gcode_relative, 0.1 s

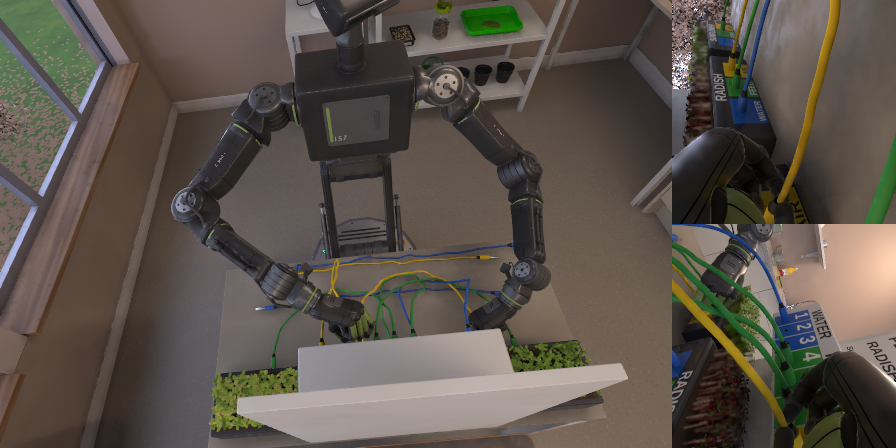R 594 -53 207, 64 27 -72, -1 94 34, 0, tips 18 38 104, 20 53 106, 7 45 63, -10 42 56, -22 42 51. L 583 262 28, 64 0 -77, 1 100 1, 0, tips 19 -38 103, 20 -53 105, 7 -45 63, -10 -42 56, -22 -42 51. Base. Camera 830 -44 1035, -56 -4 -83, 7 99 -10

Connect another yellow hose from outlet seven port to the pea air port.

T1 G91 G1 X-7.2 Y2.1 Z-1.7
T1 M100 (thumb) -0.5 -1.8 2.1
T1 M100 (index) -0.7 2.2 2.1
T1 M100 (ring) -0.4 1.5 -0.6
T2 G91 G1 X-7.0 Y-0.2 Z-2.4 A0.0 B0.0 C0.0 S0.4
T2 M100 (thumb) -0.1 1.9 2.8
T2 M100 (index) 0.2 -2.0 2.0
T2 M100 (middle) 0.0 1.1 1.0
M100 (base) 0.3 0.0 0.0
